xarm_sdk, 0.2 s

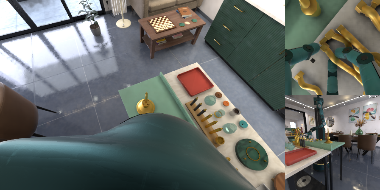R 172 -268 809, 10 -29 -95, -75 60 -27, 25, tips 0 -35 152, 12 7 153, -12 7 153. Base. Camera 91 18 1700, 44 13 -89, 28 -96 0
arm.set_servo_cartesian([172.3, -267.9, 809.2, -164.3, -9.1, -131.0])
arm.set_gripper_position(144)
arm.move_thumb(0.0, -34.6, 152.3)
arm.move_index(12.0, 6.9, 153.1)
arm.move_middle(-12.1, 7.0, 152.6)
base.move(0.0, 0.0, 0.0)

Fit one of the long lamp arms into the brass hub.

arm.set_servo_cartesian([172.4, -267.8, 809.4, -164.3, -9.1, -131.0])
arm.set_gripper_position(115)
arm.move_index(8.8, 4.8, 153.3)
arm.move_middle(-8.8, 4.8, 152.8)
